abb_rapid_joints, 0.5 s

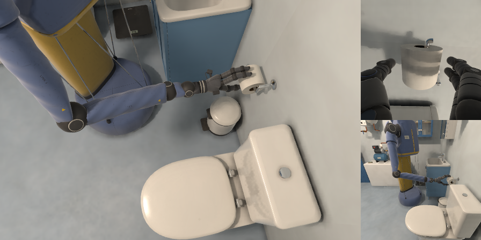R joints 20 15 -70 81 22 6 28, 730 251 694, 71 70 0, 0 0 100, 127, tips 0 -75 178, 15 74 180, -15 74 180. Torso joints 755. Camera 807 -406 1791, -18 28 -94, 83 55 1
MoveAbsJ [20.2,15.0,-70.4,80.7,22.5,5.5,28.1], vmax, fine, tool0;
g_MoveTo 126.7;
Set_thumb [0.0,-75.4,178.4];
Set_index [15.2,74.0,179.6];
Set_middle [-15.2,73.6,179.6];
Set_torso [754.6];

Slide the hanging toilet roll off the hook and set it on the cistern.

MoveAbsJ [21.6,12.7,-70.2,77.7,21.7,5.4,28.6], vmax, fine, tool0;
g_MoveTo 134.4;
Set_thumb [0.0,-79.1,176.7];
Set_index [15.2,78.7,177.8];
Set_middle [-15.2,78.3,177.9];
